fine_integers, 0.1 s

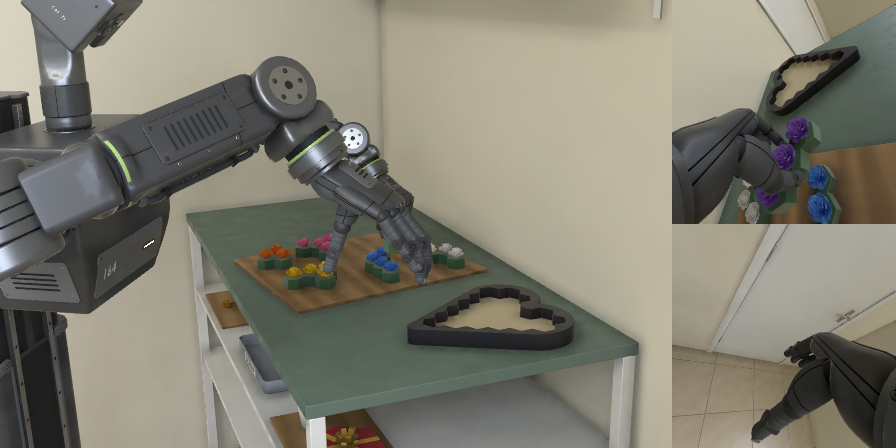R 524 -218 309, 0 0 -100, 100 0 0, 81, tips 13 -10 103, 18 89 104, 3 89 105, -11 90 102, -24 88 86. L 403 537 107, 0 0 -100, -94 34 0, 18, tips 13 -18 104, 12 -60 105, 5 -38 53, -9 -36 47, -18 -35 43. Base. Camera 699 -1039 603, -24 93 -28, 97 24 -4
52440,-21756,30857,-22204,-22223,41,8060,1254,-1028,10332,1775,8899,10427,331,8947,10526,-1055,8990,10218,-2367,8784,8576,40297,53722,10710,18027,-25701,-61,1841,1341,-1757,10443,1227,-5961,10488,521,-3756,5294,-876,-3564,4693,-1834,-3505,4298,0,0,0

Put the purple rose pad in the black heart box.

52427,-21757,30844,-22203,-22218,15,8060,1253,-1026,10332,1776,8898,10428,330,8947,10526,-1056,8989,10218,-2368,8783,8577,42890,49365,10766,16307,-26826,0,351,1375,-3229,10130,1431,-4516,10139,523,-3761,5289,-892,-3578,4663,-1800,-3511,4308,4,-6,-5
